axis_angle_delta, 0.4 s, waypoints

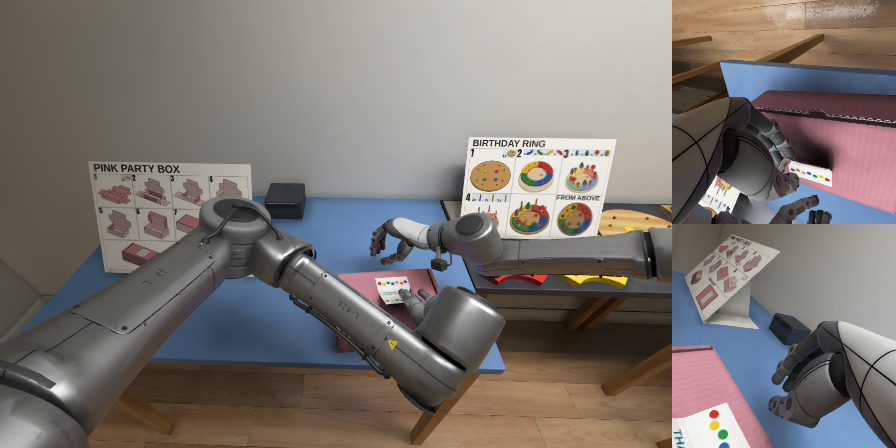R 618 -113 900, 11 38 -92, 71 62 34, 13, tips 16 36 134, 25 65 135, 7 65 136, -11 65 132. L 469 -148 934, 85 32 -42, 13 65 75, 15, tips 16 -35 134, 25 -66 135, 7 -67 135, -11 -67 131. Base. Head 0 41. Camera 140 -3 1428, 75 0 -66, 0 -100 0

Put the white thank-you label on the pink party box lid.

right position: -0.8 0.0 1.0; gripper: 1.3; thumb: 0.0 -0.1 0.1; index: 0.0 0.0 0.0; middle: 0.0 0.0 0.0
left position: -0.1 0.0 -0.4; gripper: 1.6; thumb: 0.0 0.0 0.0; index: 0.0 0.1 0.0; middle: 0.0 0.0 0.0; ring: 0.0 0.0 0.0
base: 0.0 0.0 0.0
